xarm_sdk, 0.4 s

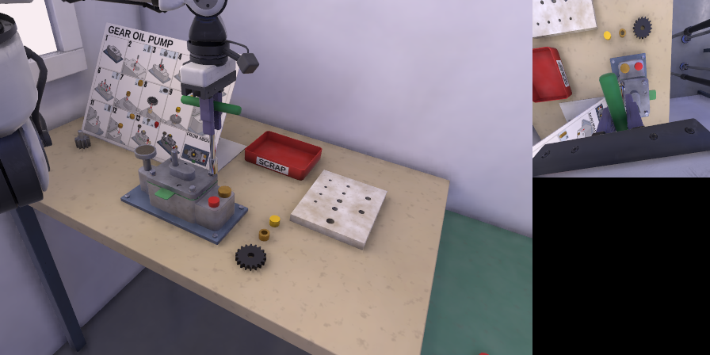R 624 16 197, -2 -4 -100, -100 -9 2, 16. Base. Camera 124 -335 517, 74 34 -58, 46 -88 7
arm.set_servo_cartesian([624.2, 16.4, 197.5, 178.8, -2.4, -85.0])
arm.set_gripper_position(122)
base.move(0.0, 0.0, 0.0)

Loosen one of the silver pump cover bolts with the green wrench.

arm.set_servo_cartesian([624.0, 14.8, 196.4, 178.9, -2.1, -77.4])
arm.set_gripper_position(2)
